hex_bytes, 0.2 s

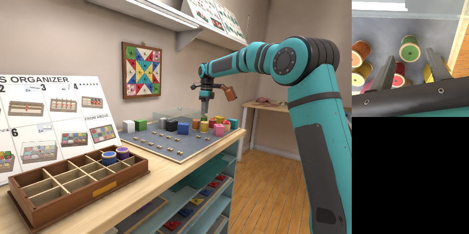R 170 200 1024, 0 100 0, 39 0 92, 52. Camera 1136, 1 22 97, 100 -4 0

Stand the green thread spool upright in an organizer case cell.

8027FE88480080080085F
